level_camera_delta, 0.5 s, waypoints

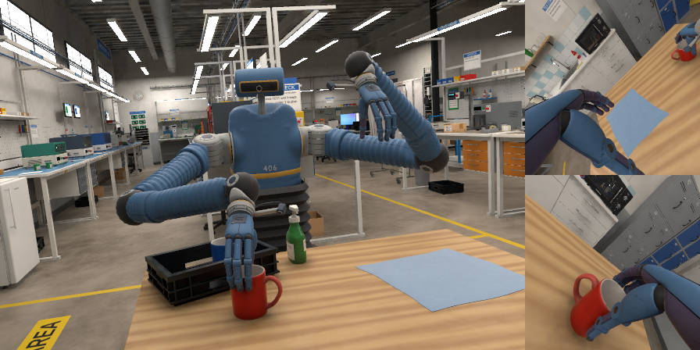R -61 343 872, -2 97 -25, -7 -25 -96, 79, tips 15 -3 145, 23 91 142, 6 90 142, -10 85 137. L 311 68 1202, 0 100 0, -19 0 98, 116, tips 15 27 139, 23 -111 142, 6 -111 142, -11 -111 137. Camera 413, -1 13 99, 100 8 0

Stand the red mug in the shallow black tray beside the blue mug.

R499485502501499499485t501534502i498473496m500483497r500494499 L500500500500500500500
